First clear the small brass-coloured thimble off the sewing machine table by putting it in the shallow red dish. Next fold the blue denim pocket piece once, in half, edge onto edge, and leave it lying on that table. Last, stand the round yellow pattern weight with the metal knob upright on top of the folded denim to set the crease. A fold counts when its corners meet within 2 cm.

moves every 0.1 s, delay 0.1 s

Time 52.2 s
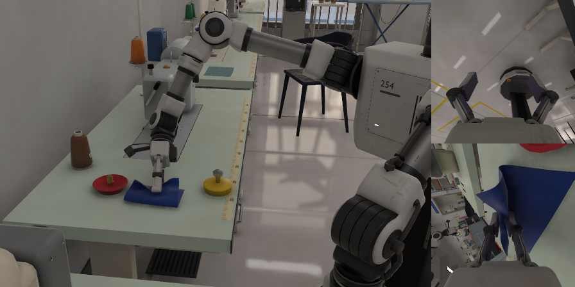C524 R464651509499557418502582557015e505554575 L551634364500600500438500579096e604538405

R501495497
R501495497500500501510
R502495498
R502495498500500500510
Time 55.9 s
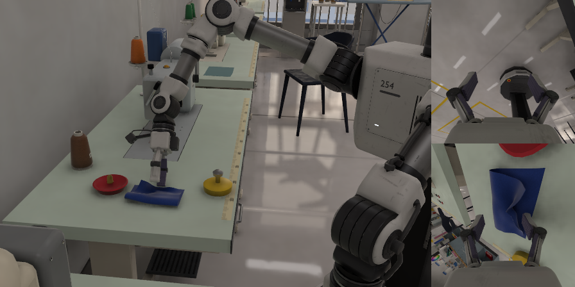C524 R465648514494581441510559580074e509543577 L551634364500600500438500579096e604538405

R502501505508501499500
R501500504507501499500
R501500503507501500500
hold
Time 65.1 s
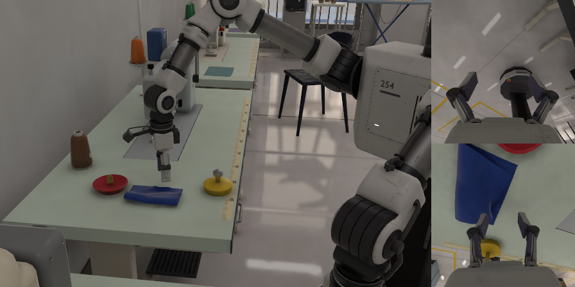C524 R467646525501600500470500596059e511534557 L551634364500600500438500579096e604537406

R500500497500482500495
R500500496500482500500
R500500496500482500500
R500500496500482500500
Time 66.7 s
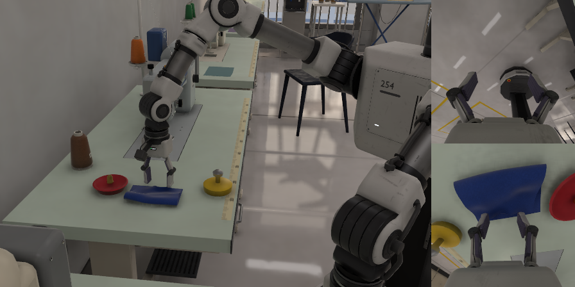C524 R464650520500600501404500528056e510537549 L551634364500600500438500579096e604537406

R500504499499492500500
R500503499499493500500
R501503500500494500500
R502503500
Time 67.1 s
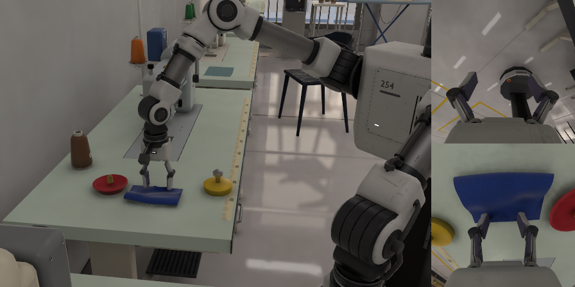C524 R464652519500600500401500516056e509539547 L551634364500600500438500579096e604537406

R502503500500499501500
R501503500
R501502500
R501501500
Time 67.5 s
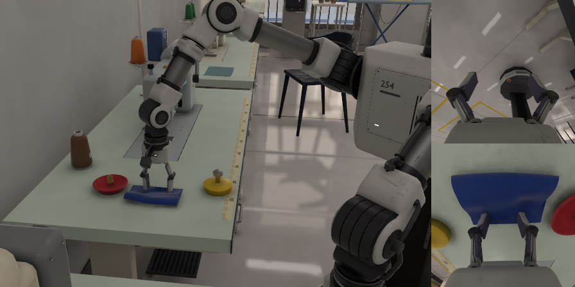C524 R464654519500600500401500514056e509540547 L551634364500600500438500579096e604537406

R502501500
R502501500
hold
hold
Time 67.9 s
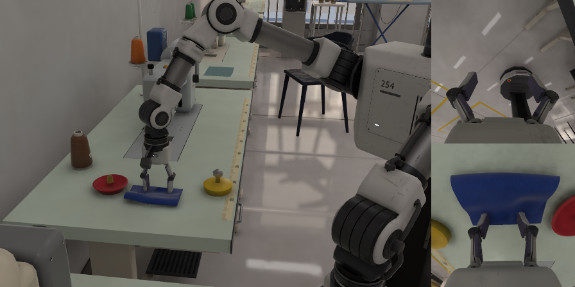C524 R464655519500600500401500514056e508540546 L551634364500600500438500579096e604537406

R501501500500500500504
R500502501500500500508
hold
R500501501500500500503
hold
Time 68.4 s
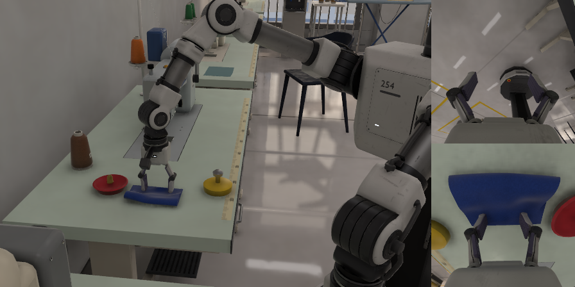C524 R463655519500600500401500514064e508541546 L551634364500600500438500579096e604537406

R500501501500500500504
hold
R499501501500500500504
hold
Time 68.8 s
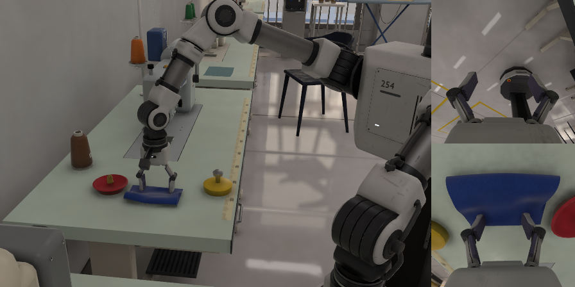C524 R463655519500600500401500513072e508541546 L551634364500600500438500579096e604537406

R499500501
hold
hold
hold
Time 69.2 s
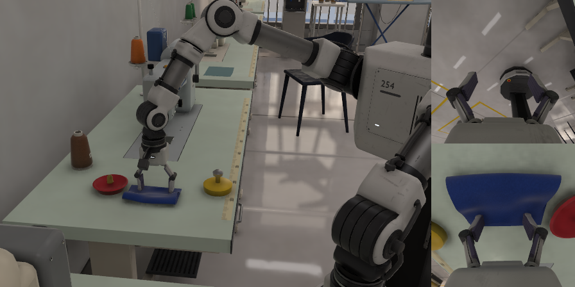C524 R462656520500600500401500513076e508542546 L551634364500600500438500579096e604537406

R501496500
R501491500
R501486500
R502483501500500500503
R505482501501500500503
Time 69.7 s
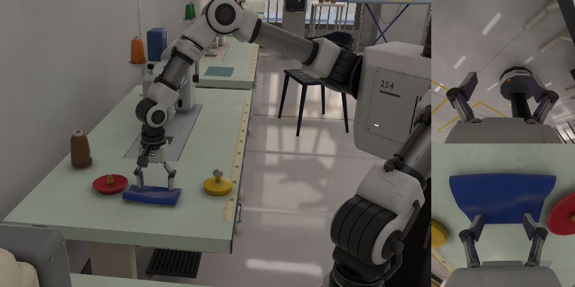C524 R462653520500600500401500513076e508540547 L551634364500600500438500579096e604537406

R509481501501500500494
R514480500
R518480501
R521481502500500500500
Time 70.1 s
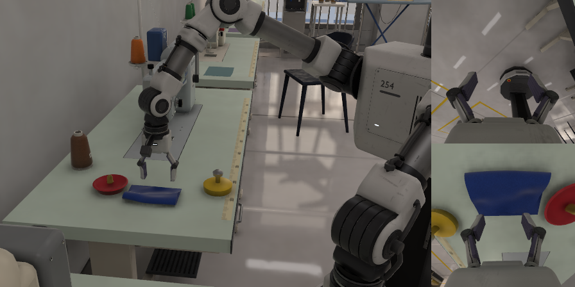C524 R465645520500600500401500513072e511534550 L551634364500600500438500579096e604537406

R523482502500500500495
R526483502
R528485502
R529490502
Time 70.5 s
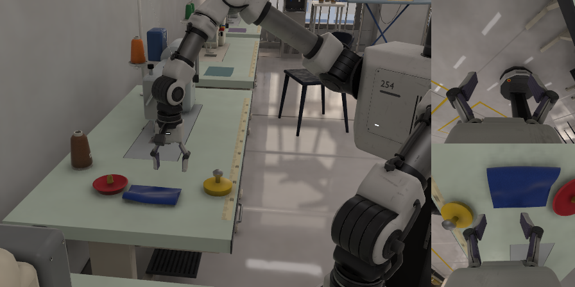C524 R474638520500600500401500513067e516525556 L551634364500600500438500579096e604537405

R529495502500500499496
R529498502
R528500502
R526500502
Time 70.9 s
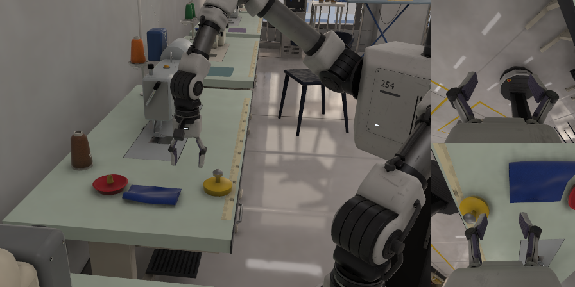C524 R486635521500600500401500513063e520520560 L551634364500600500438500579096e604538405

R525500502500500500497
R524501502
R523502501
R521502501
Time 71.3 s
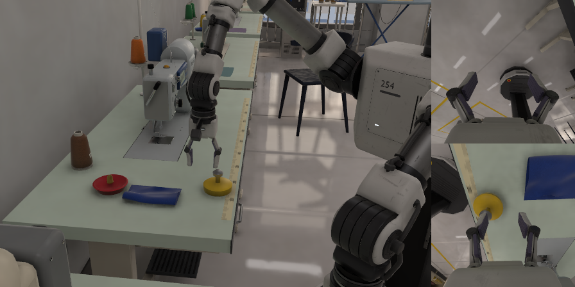C524 R497636521499600500401499513060e522518561 L551634364500600500438500579096e604538406

R519502501
R516502501
R513502501
R508501501
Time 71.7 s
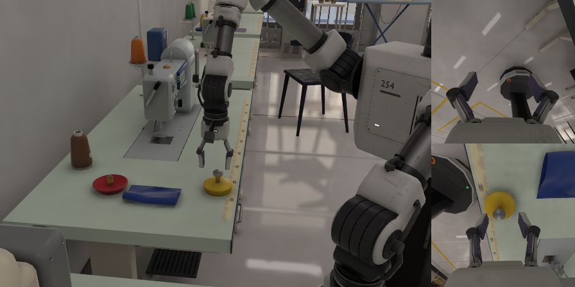C524 R504637521500600500401499513060e523516560 L551634364500600500438500579096e604538406

hold
hold
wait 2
R501500501
hold
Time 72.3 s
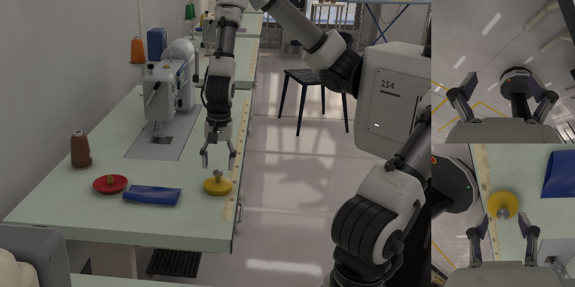C524 R506638522500600500401500513060e524516560 L551634364500600500438500579096e604538406

hold
hold
R501501501500500500503
R501504501500500500496
R502506501
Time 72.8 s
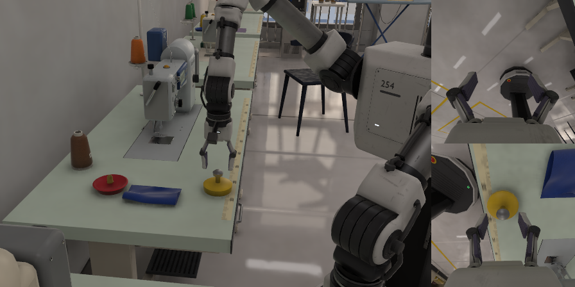C524 R506638522500600500401500513062e523517560 L551634364500600500438500579096e604538405

R502508501500500500496
R502509500
R501510500500500500497
R502510501
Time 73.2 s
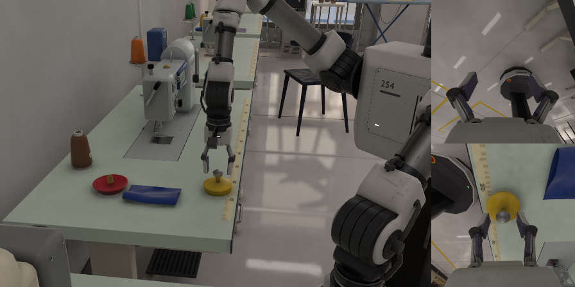C524 R506642522500600500401500513054e521519558 L551634364500600500438500579096e604538406

R502509501
R502506501
R502504500
R502502500
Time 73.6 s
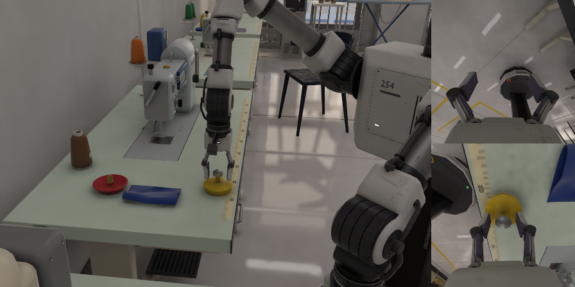C524 R506646522501600500401501513051e519521556 L551634364500600500438500579096e604538406

R501500501500500501503
R501499501
R502499501500500500484
hold
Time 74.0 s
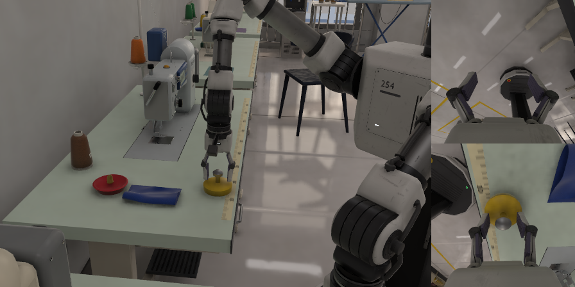C524 R506646522500600500401500513054e519522556 L551634364500600500438500579096e604538406

hold
hold
R501500500500500500464
hold
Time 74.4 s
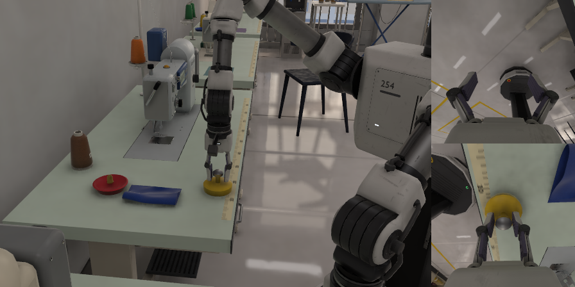C524 R506646522500600500401500513035e519522556 L551634364500600500438500579096e604538406

hold
hold
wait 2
R502495501
R502491501
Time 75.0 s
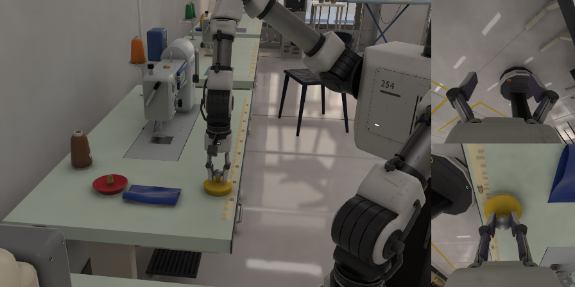C524 R506646522500600500401500513028e519522556 L551634364500600500438500579096e604538405

R501486501
R501484500
R500481499
R497481499
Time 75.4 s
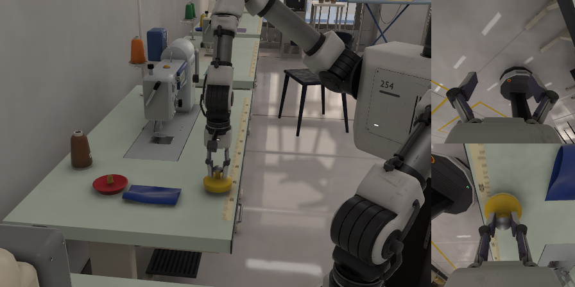C524 R506643522501600500401501513028e521519558 L551634364500600500438500579096e604537406

R493482499
R488483498
R484484496
R481485495
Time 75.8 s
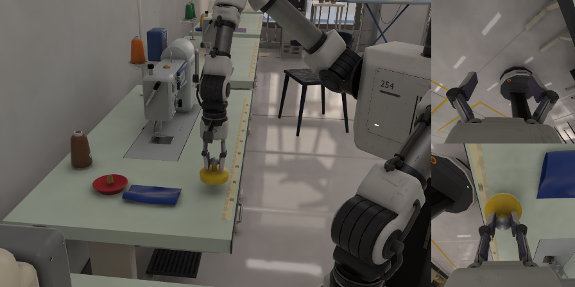C524 R502636521501600500401501513028e523516561 L551634364500600500438500579096e604537405

R480489494
R479494494
R479497495
R478498495
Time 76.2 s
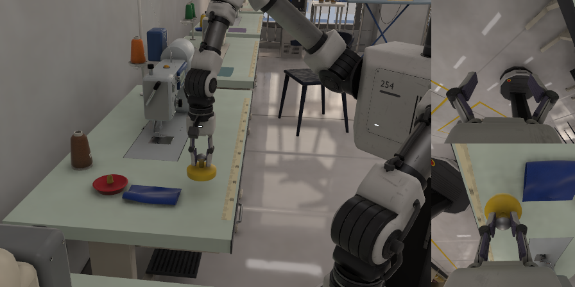C524 R493633519501600500401501513028e523517558 L551634364500600500438500579096e604537406

R478496494
R477495493
R477495493
R477497495
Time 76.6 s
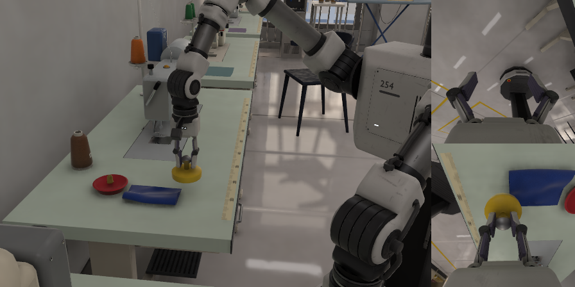C524 R483633517501600500401501513028e520520554 L551634364500600500438500579096e604537406

R478497495
R480496495
R481496495
R482497496
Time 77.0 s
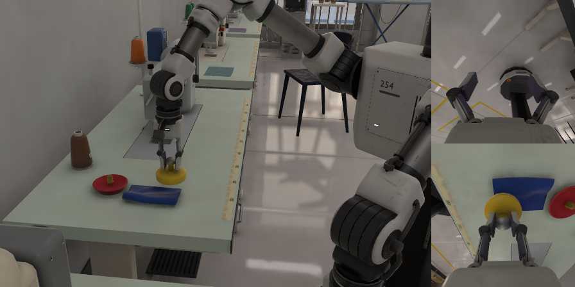C524 R473634514501600500401501513028e518524549 L551634364500600500438500579096e604537406

R484500496
R487502496
R489503497
R491502498
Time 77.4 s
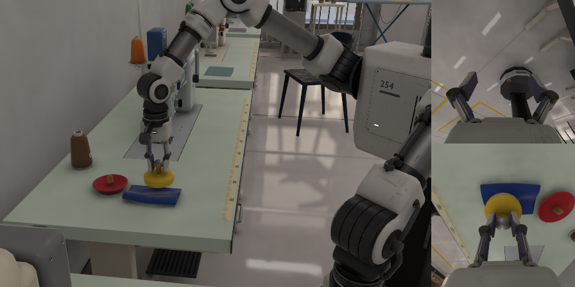C524 R465635512501600500401501513028e515528545 L551634364500600500438500579096e604537406

R493501499
R495500499
R498498499
hold
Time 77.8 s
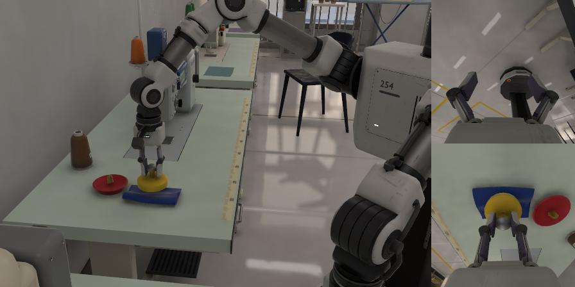C524 R461638512501600500401501513028e513532543 L551634364500600500438500579096e604537406

hold
hold
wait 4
R503495500
hold
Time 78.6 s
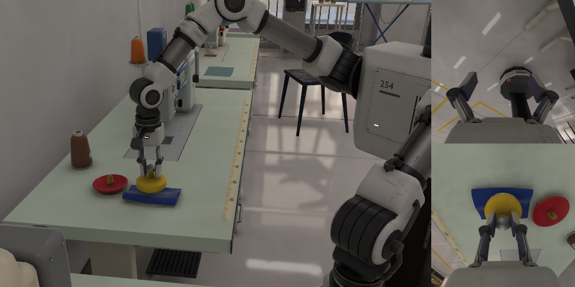C524 R460638512500600500401500513028e513532543 L551634364500600500438500579096e604537406

hold
hold
R501497500
R501498501
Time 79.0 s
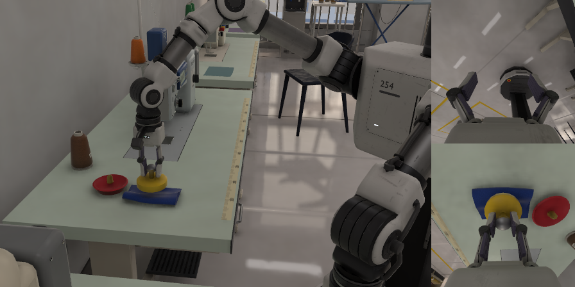C524 R461638512500600500401500513028e513532543 L551634364500600500438500579096e604537406

R502498501
R502499501
R502500501
R501500501
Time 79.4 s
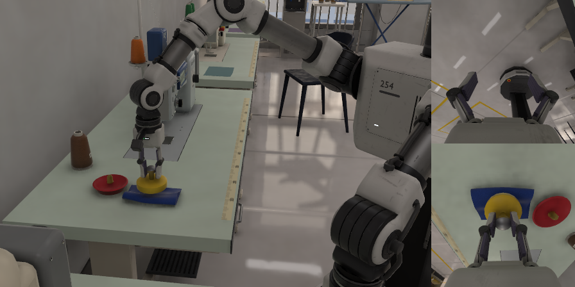C524 R461639512500600500401500513028e513532543 L551634364500600500438500579096e604537406

R501501501
R502501501
R502501500
R502501500
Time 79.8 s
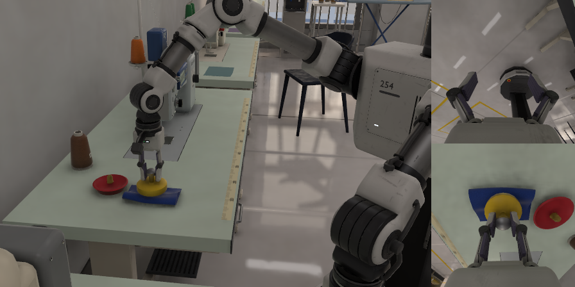C524 R460641512500600500401500513028e512534543 L551634364500600500438500579096e604537406

R502502500
R502502501
R502501501
R502500500
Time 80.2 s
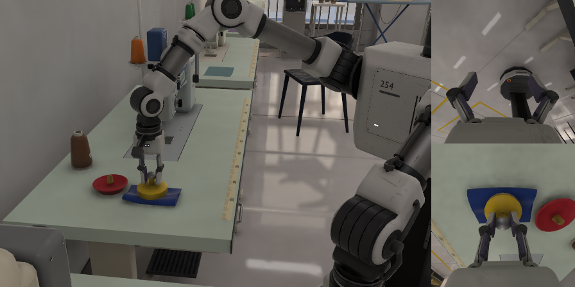C524 R460644512500600500401500513028e511535542 L551634364500600500438500579096e604537406

R502500500
R502499500
R502499500
R502498500
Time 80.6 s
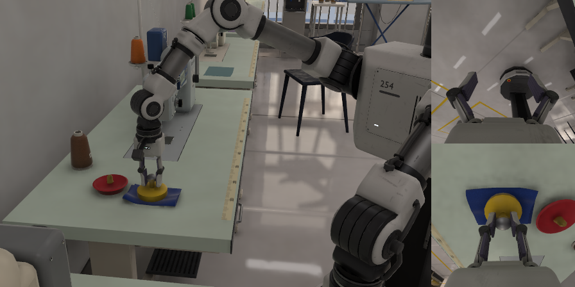C524 R460646512500600500401500513028e511537542 L551634364500600500438500579096e604537406

R502497500
hold
hold
R502500500500500500517
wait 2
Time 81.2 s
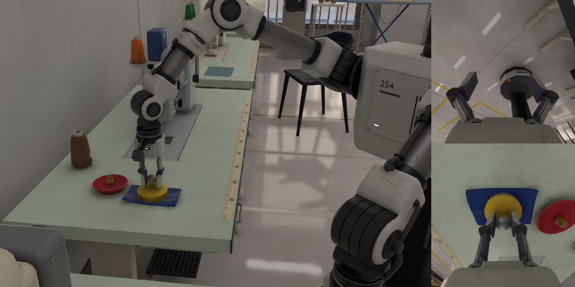C524 R460646512500600500401500513028e511537541 L551634364500600500438500579096e604537406

hold
R502496500500500500507
R502491500
R502486500500500501510
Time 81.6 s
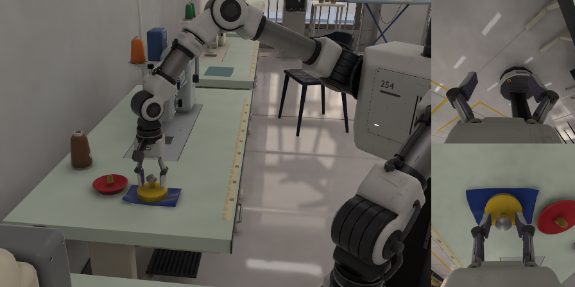C524 R461646512500600500401500513052e511537541 L551634364500600500438500579096e604537406

R502483500
R502480500500500500510
R502479500
R502478501500500500509
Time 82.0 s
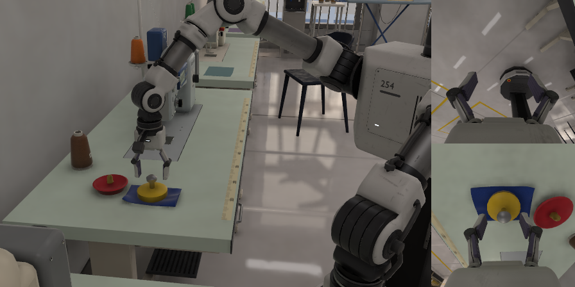C524 R461639512500600500401500513072e513533543 L551634364500600500438500579096e604537406

R504477503
R507476505500500500507
R509476507
R511476509501500500505
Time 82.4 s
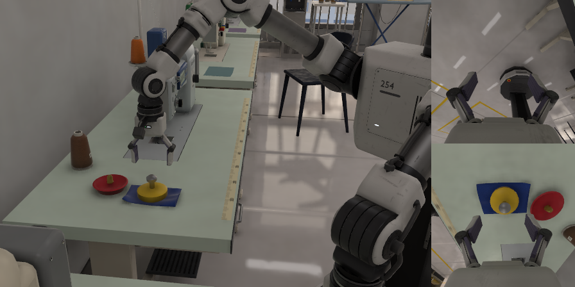C524 R462630513500600500401500513088e516527547 L551634364500600500438500579096e604537406

R512478509
R513480509
R513483510500500499500
R512485509500500499503
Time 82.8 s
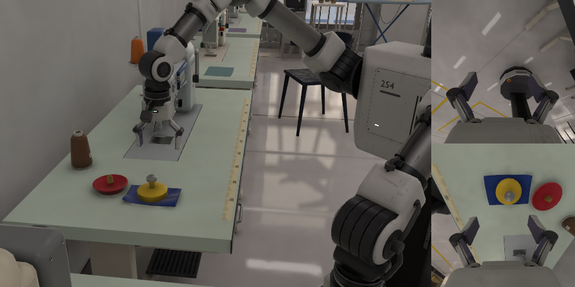C524 R467621517499600500401499513093e520520554 L551634364500600500438500579096e604537405

R510488507
R507492504
R504496502
hold
